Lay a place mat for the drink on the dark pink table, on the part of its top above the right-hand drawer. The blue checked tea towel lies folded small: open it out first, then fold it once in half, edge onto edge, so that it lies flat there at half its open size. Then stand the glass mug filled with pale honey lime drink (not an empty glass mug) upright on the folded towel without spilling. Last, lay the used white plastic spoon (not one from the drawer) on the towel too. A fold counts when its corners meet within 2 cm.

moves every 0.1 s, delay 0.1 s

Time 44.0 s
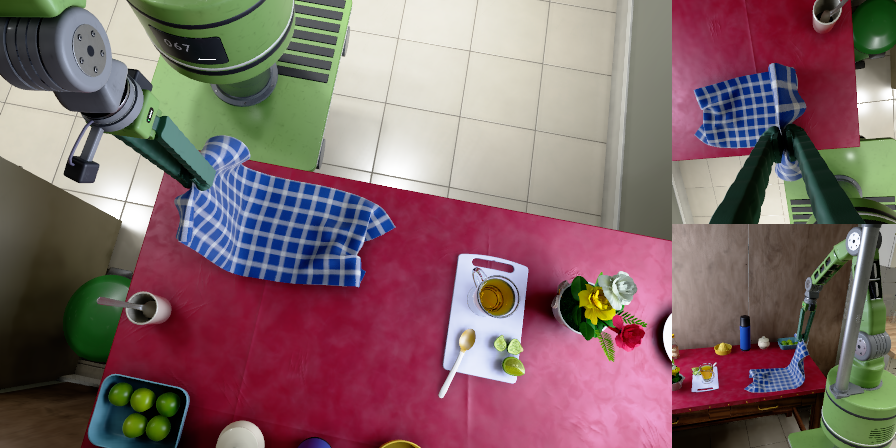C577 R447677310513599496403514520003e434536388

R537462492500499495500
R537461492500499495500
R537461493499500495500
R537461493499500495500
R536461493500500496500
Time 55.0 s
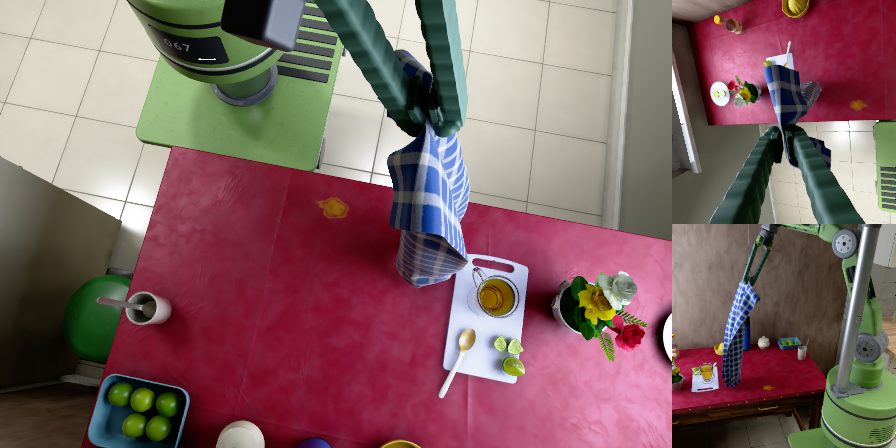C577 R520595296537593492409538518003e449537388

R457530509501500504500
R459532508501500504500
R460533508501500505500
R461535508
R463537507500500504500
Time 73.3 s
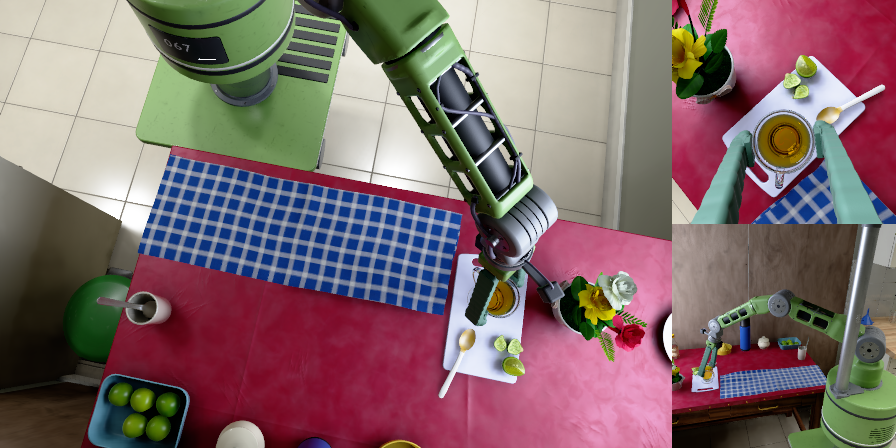C577 R577726266521595477427500432083e501605349

hold
hold
hold
hold
hold
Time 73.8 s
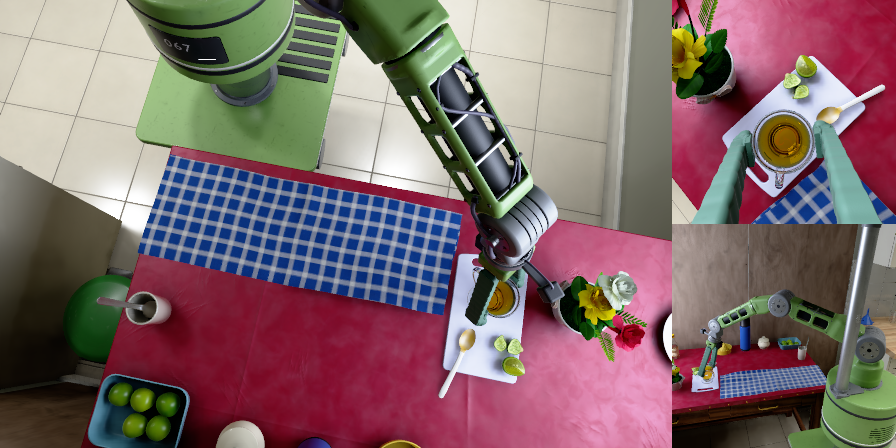C577 R577726266521595477427500432082e501605349

hold
hold
R500491500
R500482500
R501476499
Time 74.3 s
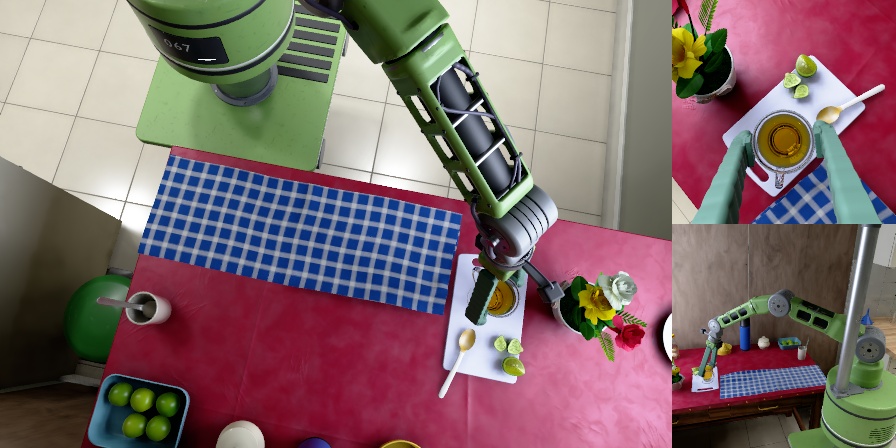C577 R577725266521595477427500432082e500604349

R500479500
R500487500
hold
hold
hold
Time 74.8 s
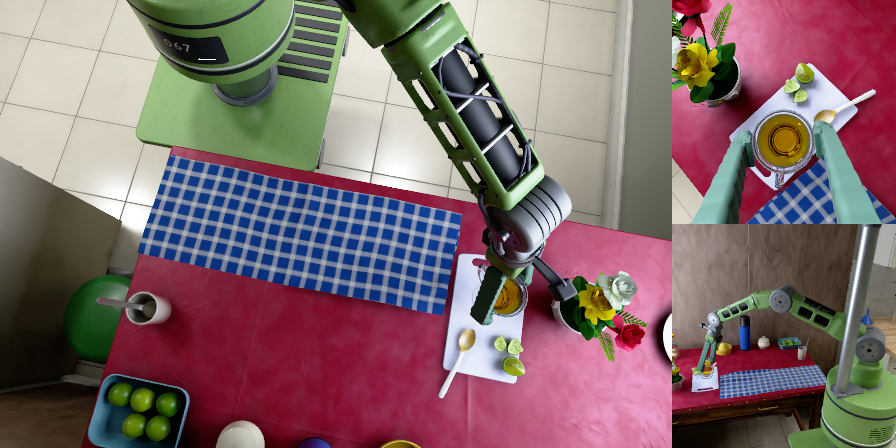C577 R577717266521595477427500432082e500600350

hold
hold
hold
hold
hold
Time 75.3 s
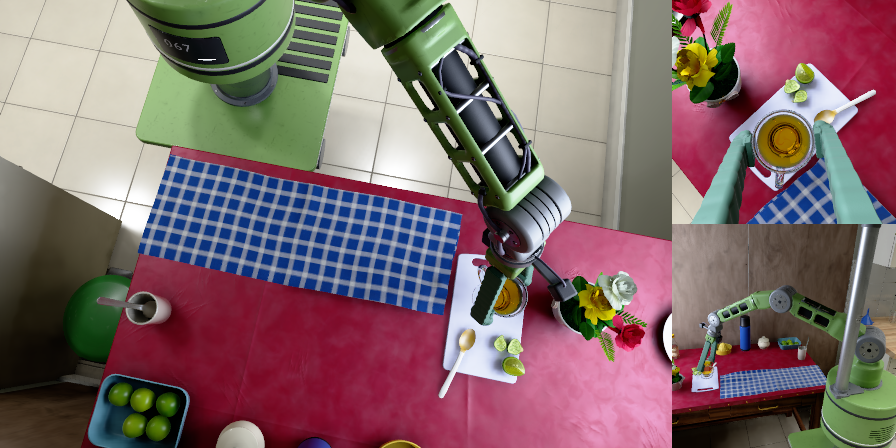C577 R577717266521595477427500432082e500600350

hold
hold
hold
hold
hold
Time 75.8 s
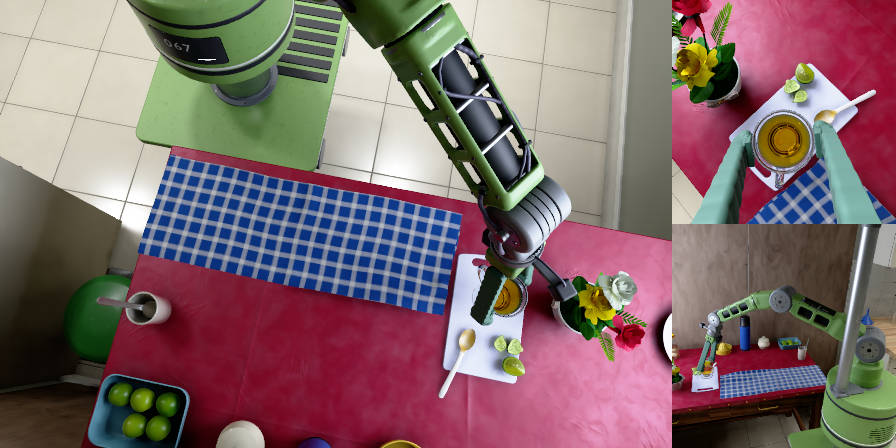C577 R577717266521595477427500432082e500600350

R491499504500501500500
R480499508500502500500
R471497511500502500500
R465497513501502500500
R462499514501503501500
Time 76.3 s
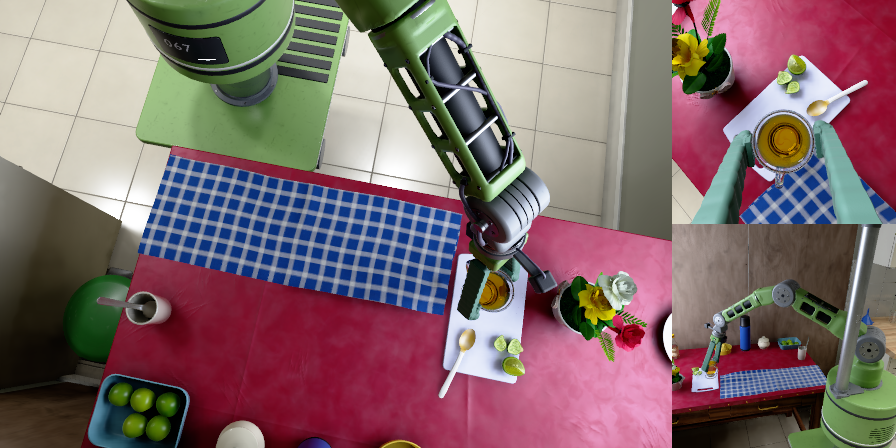C577 R569717268521595476425500434082e496591351

R461499514501503501500
R462498515501503501500
R461498515501503501500
R461499515501503501500
R461499515501504501500
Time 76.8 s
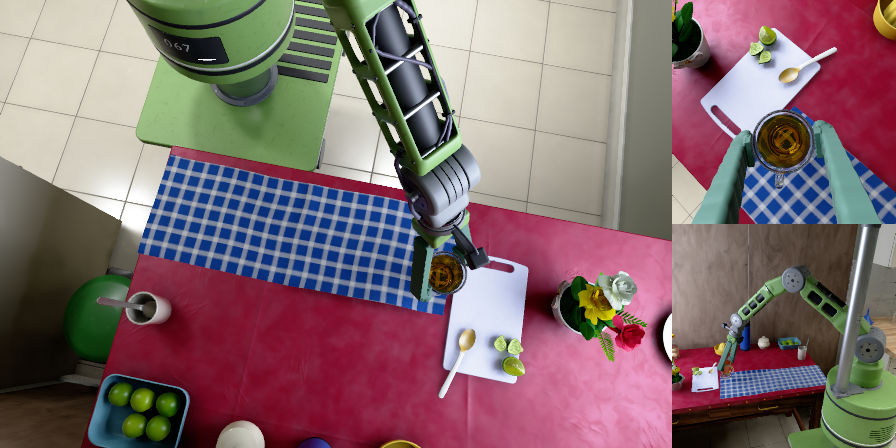C577 R548717276521594474422500438082e486576355

R461499514501504501500
R461499515501504501500
R461499515501504501500
R461498515501504501500
R461498514501505501500
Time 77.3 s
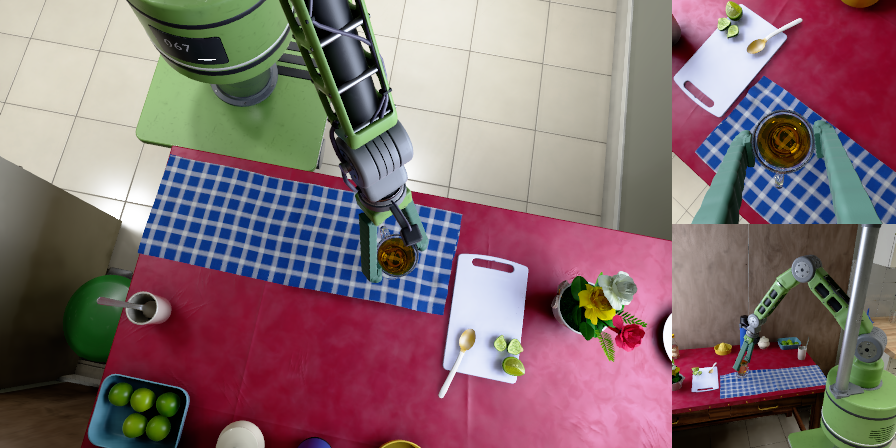C577 R527717284519595473417501444082e477565358

R461499515501505501500
R463500514501504501500
R466501513501504501500
R475508509501503501500
R485515505
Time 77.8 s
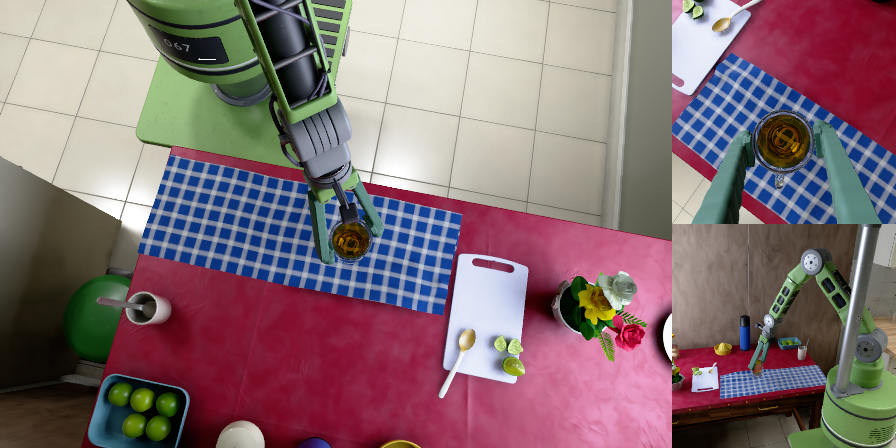C577 R506718292516595473413501451082e468558360

R493518502500501501500
R498516501
R500510501
R500505500
R500502500
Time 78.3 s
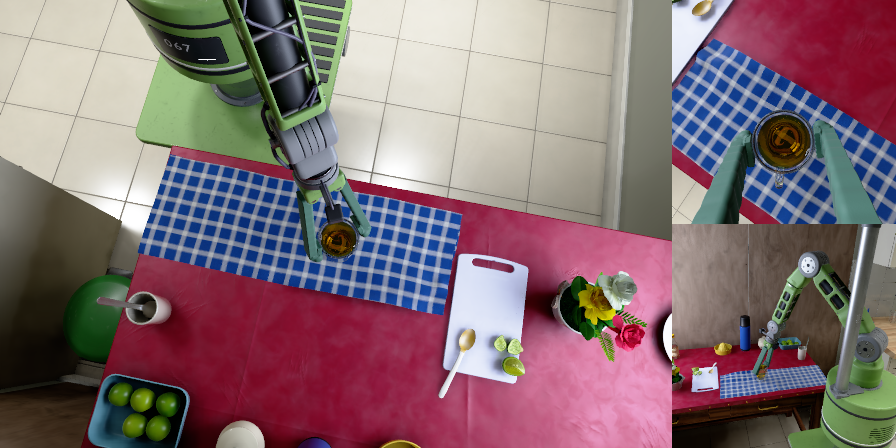C577 R502726293515595472412500452082e469562356

R500501501
hold
R500501501
R500501500
hold
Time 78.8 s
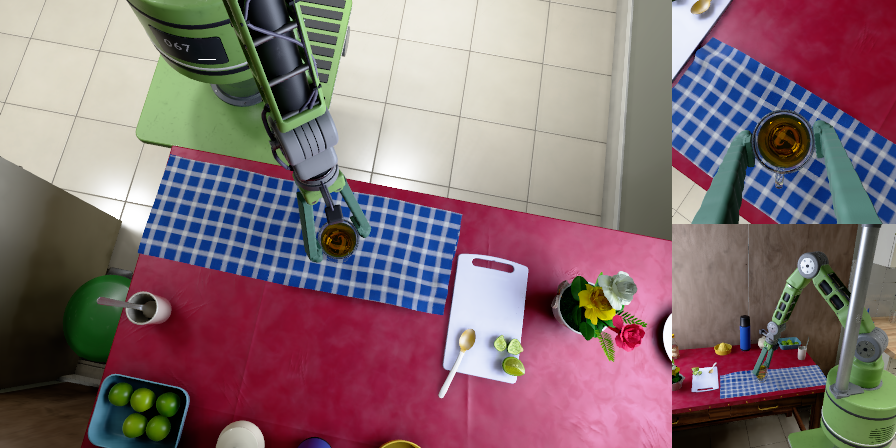C577 R502727293515595472412500452082e469563356

hold
hold
hold
hold
hold
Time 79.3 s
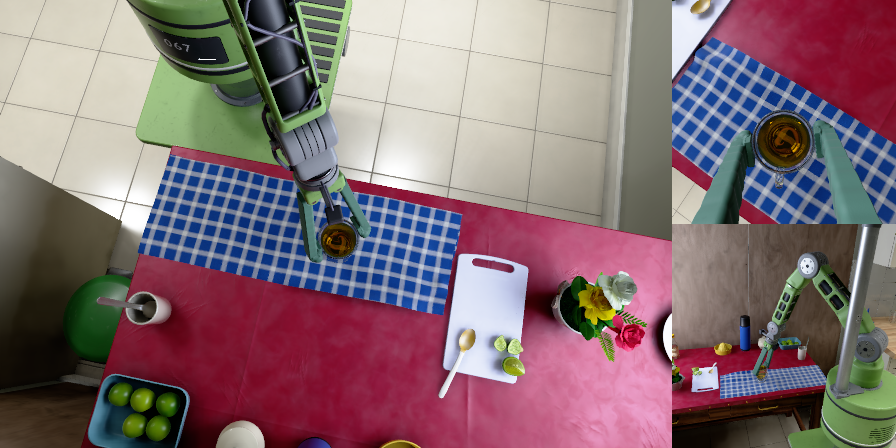C577 R502727293515595472412500452082e469563355

R500499500
hold
hold
hold
R500499500
